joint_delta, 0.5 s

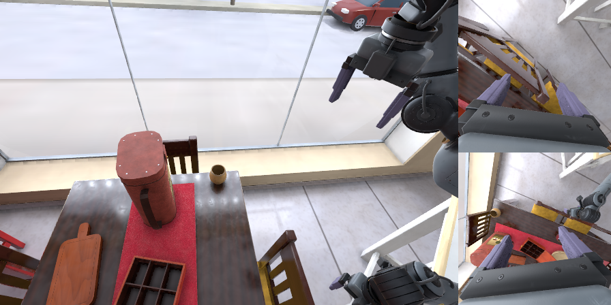R joints 10 147 21 117 -84 64 127, 309 -344 1466, 0 0 -100, 0 100 0, 94. L joints 17 -6 -51 96 25 -113 27, 386 -64 982, 0 0 -100, 0 100 0, 94. Torso joints 642. Base. Camera 752 -253 1700, -47 -48 -74, -76 64 7

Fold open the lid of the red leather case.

R501498500501501499502500 L501501499500500499501500 B461365680
